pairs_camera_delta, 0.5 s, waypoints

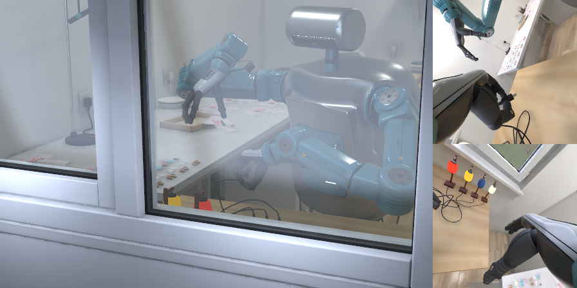R -28 -78 2096, 1 97 25, -84 14 -52, 96, tips 15 -12 123, 21 106 124, 4 106 125. L 65 112 1921, -43 85 30, 50 50 -71, 1, tips 18 -34 106, 19 -56 108, 6 -45 64. Camera 703, -1 -97 -25

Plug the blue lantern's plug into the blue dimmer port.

R: position x=+0 y=+0 z=+0 rotation rx=+0.0 ry=+0.0 rz=+0.0 | L: position x=+51 y=+2 z=-78 rotation rx=-11.9 ry=+11.8 rz=+29.4 grip=-1 thumb thumb_x=+0 thumb_y=-3 thumb_z=-2 index index_x=+1 index_y=+4 index_z=-2 middle middle_x=+0 middle_y=+0 middle_z=+0
